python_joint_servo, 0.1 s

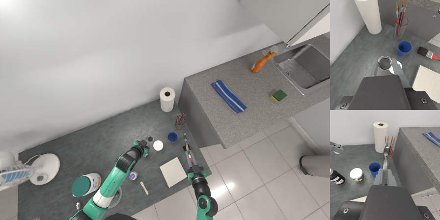R joints 0 -24 106 39 -38 -50, 311 -104 271, 71 39 -58, 48 -88 0, 11. L joints -11 -18 107 0 -54 0, 313 137 240, 58 -12 -81, -20 -98 0, 37. Torso joints 604. Base. Head 19 69. Camera 253 19 984, 34 12 -93, 33 -94 0
right.servo_j([0.001, -0.410, 1.844, 0.688, -0.671, -0.880])
right.gripper.move(0.011)
left.servo_j([-0.196, -0.306, 1.873, 0.004, -0.935, -0.007])
left.gripper.move(0.037)
torso.move(0.604)
base.move(0.000, 0.000, 0.000)
head.move(0.339, 1.200)

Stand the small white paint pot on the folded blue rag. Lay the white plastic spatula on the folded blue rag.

right.servo_j([0.001, -0.411, 1.845, 0.688, -0.671, -0.878])
right.gripper.move(0.000)
left.servo_j([-0.196, -0.308, 1.874, 0.004, -0.935, -0.007])
left.gripper.move(0.025)
base.move(0.032, -0.047, -0.073)
